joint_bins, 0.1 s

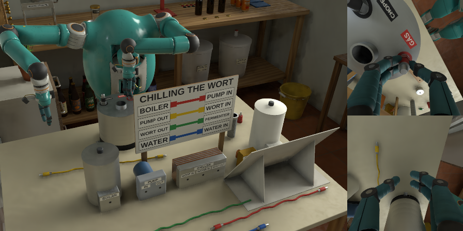R joints 79 99 -79 105 -78 77 18, 391 -453 973, 0 0 -100, -100 -9 0, 21, tips 0 -20 146, 12 19 147, -12 18 146. L joints 97 25 -68 103 -88 95 -122, 343 -60 1002, 1 0 -100, -78 63 0, 13, tips 0 15 145, 12 -15 147, -12 -15 146. Torso joints 485. Base. Camera 1815 -510 1877, -76 35 -55, 40 91 2

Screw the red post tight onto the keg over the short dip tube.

128 128 128 128 128 128 128 43 128 128 128 128 128 128 128 128 128 127 128 129 128 128 128 89 0 128 128 128 128 128 128 128 128 128 128 128 128 128
